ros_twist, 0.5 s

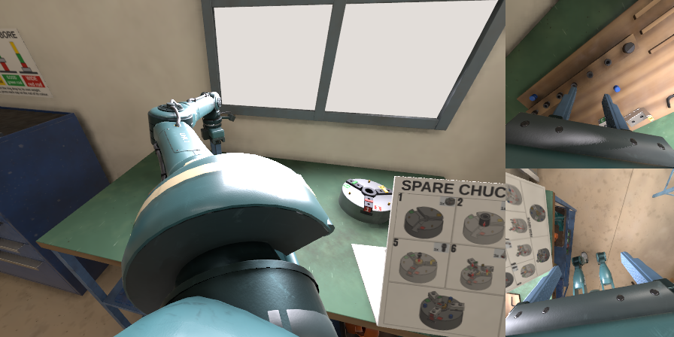R 476 -74 332, 0 0 -100, 0 -100 0, 110. L 30 810 85, 1 0 -100, 29 -96 0, 48. Base. Head 80 34. Camera 47 87 489, 15 82 -56, 98 -18 0

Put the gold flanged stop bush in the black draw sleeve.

right_twist: {linear: {x: 0.000, y: 0.000, z: 0.000}, angular: {x: 0.00, y: 0.00, z: 0.00}}
right_gripper: {position: 0.110}
left_twist: {linear: {x: 0.000, y: 0.000, z: 0.000}, angular: {x: 0.00, y: 0.00, z: 0.00}}
left_gripper: {position: 0.048}
cmd_vel: {linear: {x: -0.127, y: 0.046}, angular: {z: 0.146}}
head: {pan: 0.00, tilt: 0.00}
